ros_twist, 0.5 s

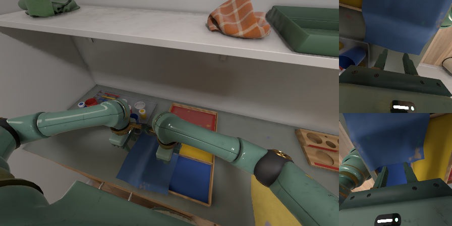R 325 90 112, 0 0 -100, 100 0 0, 42. L 325 263 113, 0 0 -100, -100 1 0, 42. Base. Head 17 49. Camera 126 23 615, 63 19 -75, 29 -96 0

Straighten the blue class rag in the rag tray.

right_twist: {linear: {x: -0.002, y: 0.001, z: -0.031}, angular: {x: 0.00, y: 0.00, z: 0.00}}
right_gripper: {position: 0.042}
left_twist: {linear: {x: -0.001, y: -0.001, z: -0.033}, angular: {x: 0.00, y: 0.00, z: 0.00}}
left_gripper: {position: 0.042}
cmd_vel: {linear: {x: 0.000, y: 0.000}, angular: {z: 0.000}}
head: {pan: 0.00, tilt: 0.00}
